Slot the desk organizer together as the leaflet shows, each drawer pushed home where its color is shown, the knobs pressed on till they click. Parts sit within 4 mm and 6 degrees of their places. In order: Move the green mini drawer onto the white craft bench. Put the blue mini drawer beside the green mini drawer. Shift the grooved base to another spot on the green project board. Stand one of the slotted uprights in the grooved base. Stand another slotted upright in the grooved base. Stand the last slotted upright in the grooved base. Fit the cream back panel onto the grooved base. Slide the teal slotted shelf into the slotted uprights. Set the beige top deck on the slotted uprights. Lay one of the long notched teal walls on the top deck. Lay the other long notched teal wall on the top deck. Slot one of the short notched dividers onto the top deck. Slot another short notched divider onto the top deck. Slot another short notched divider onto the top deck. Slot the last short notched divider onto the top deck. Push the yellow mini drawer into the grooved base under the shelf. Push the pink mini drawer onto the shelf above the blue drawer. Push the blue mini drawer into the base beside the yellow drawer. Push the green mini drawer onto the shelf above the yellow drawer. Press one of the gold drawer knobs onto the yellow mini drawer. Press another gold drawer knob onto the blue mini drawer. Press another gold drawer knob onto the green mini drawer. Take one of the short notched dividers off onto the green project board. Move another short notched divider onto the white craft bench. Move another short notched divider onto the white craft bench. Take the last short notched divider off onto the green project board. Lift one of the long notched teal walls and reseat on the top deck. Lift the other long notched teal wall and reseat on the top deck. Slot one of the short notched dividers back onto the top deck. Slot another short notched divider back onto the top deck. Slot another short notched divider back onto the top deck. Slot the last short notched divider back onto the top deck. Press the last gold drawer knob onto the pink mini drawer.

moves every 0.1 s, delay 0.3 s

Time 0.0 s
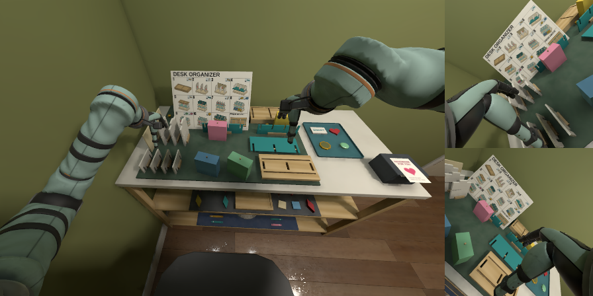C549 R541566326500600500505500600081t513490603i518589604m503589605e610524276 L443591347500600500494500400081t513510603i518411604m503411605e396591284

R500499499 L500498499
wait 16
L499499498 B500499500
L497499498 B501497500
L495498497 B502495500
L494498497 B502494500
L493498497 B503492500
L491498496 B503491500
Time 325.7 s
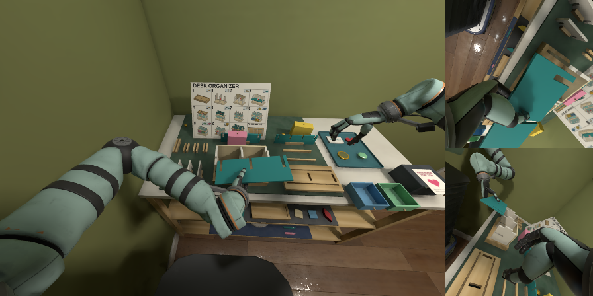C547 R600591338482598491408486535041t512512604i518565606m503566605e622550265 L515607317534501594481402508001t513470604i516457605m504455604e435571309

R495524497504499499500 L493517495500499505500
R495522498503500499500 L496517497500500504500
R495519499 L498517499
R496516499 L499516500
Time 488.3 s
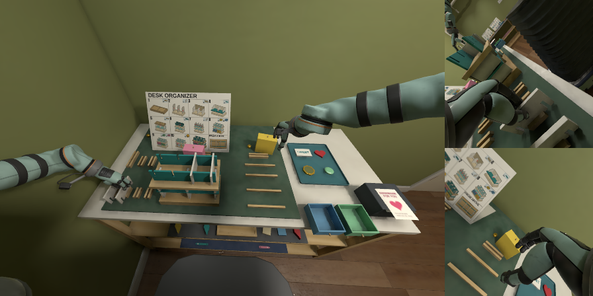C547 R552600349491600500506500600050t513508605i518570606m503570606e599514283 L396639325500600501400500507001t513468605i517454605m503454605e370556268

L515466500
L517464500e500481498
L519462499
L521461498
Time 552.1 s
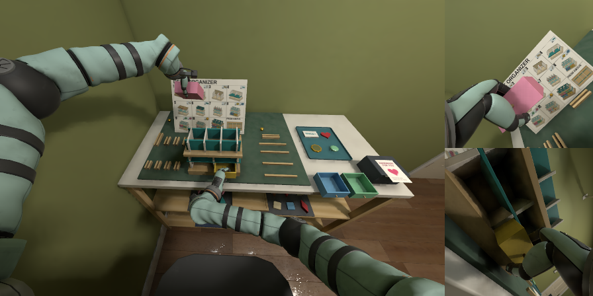C547 R502642338544572554525433570016t513523604i518554605m503550604e547613272 L463573394500600509494509401009t513473603i518451604m503450603e417528306

R500495499t500498500i500503500m500503500
R501494499t500494500i500506500m500506500
R501493499t500490500i500509500m500510500
Rt500487500i500512500m500513500
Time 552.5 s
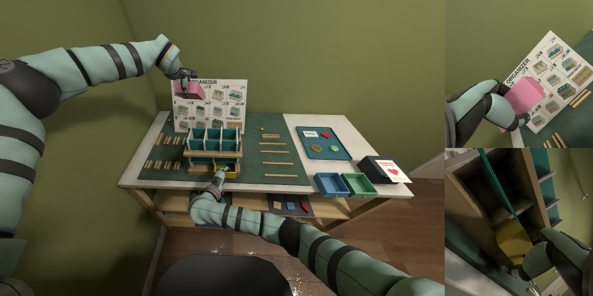C547 R502642338544572554525433570026t513520604i518559605m503559605e547613272 L463573394500600509494509401009t513473603i518451604m503450603e417528306

R500497499m500509500
R498495496t500495500
R496492493
R494490491
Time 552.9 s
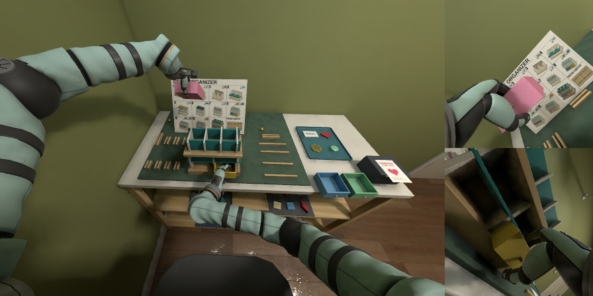C547 R502640338543572554525433570047t513510604i518569606m503569605e547613272 L463573394500600509494509401009t513473603i518451604m503450603e417528306

R493488489 Lt501491498i499504499m501502499
R493487488e496498501
R495489487501499500500e500497504
R500495484503494503500e514503499
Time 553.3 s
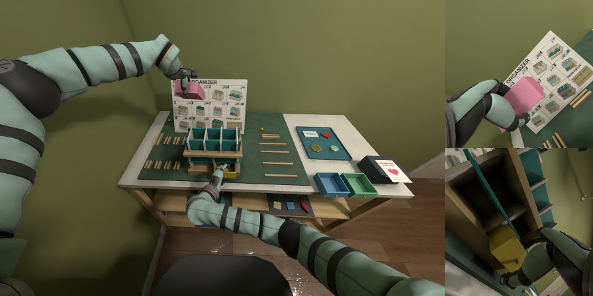C547 R500637336543572554525433570056t513505604i518573605m503573605e546614271 L463573394500600509494509401009t513473603i518451604m503450603e417528306

R507502482505489506500t500504500i500498500m500497500
R517505484506487507500t500506500i500496500m500495500
R522506487505486507500i500495500m500495500
R519510493505487507500t500502500i500499500m500499500
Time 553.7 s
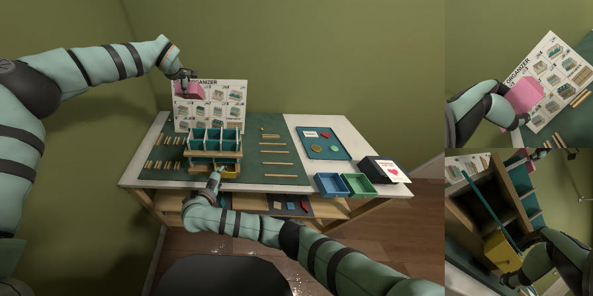C547 R498634330540572557523432569056t513505604i518573605m503573605e548615270 L464573394500600509494509401009t513473604i517452604m504450603e418528307

R513513498505488507500t500506500i500497500m500498500
R508512501504488506500t500501500i500499500m500499500
R505509501503490505500t500506500i500495500m500497500
R503504500502494503500t500498500i500499500m500499500
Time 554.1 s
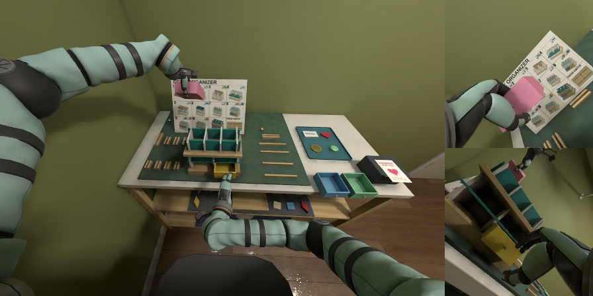C547 R503636326522570568517429568047t513510604i518569605m503569605e566614271 L463573394500600509494509401009t513473604i517452604m504450603e417528307

Rt500498500
Rm500501500
Ri500501500
R500499500
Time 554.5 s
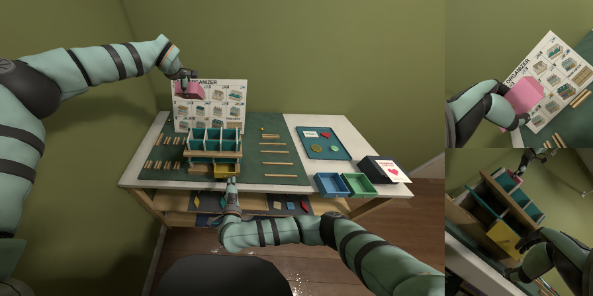C547 R506641326505567574512426566040t513514604i518566605m503567605e574610274 L463573394500600509494509401009t513473604i517452604m504450603e417528306

R499498502
R498497503
R497497504
R497497504
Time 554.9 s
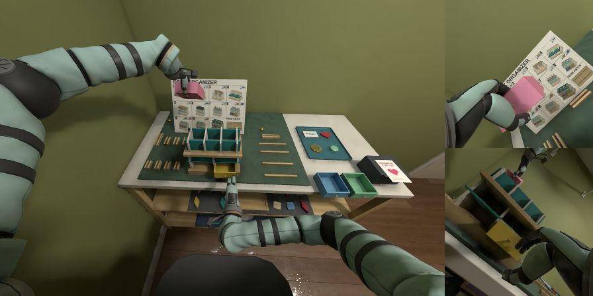C547 R506642326504567574512426566044t513511604i518567605m503568605e574610274 L463573394500600509494509401009t513473604i517452604m504450603e417528307

R498497504
R500497504
R501498504e498495506
R501499505
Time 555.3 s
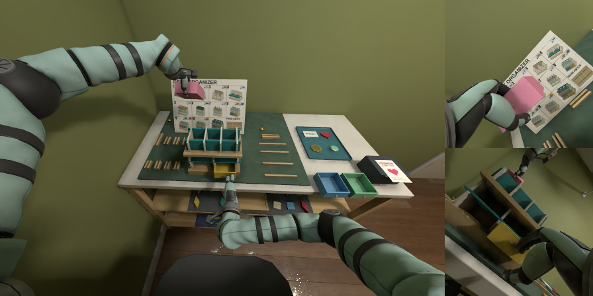C547 R505641329504567574512426566044t513511604i518567605m503568605e572610275 L463573394500600509494509401009t513473604i517452604m504450603e417528307

R500498505
R500498505
R501499505
R501499504
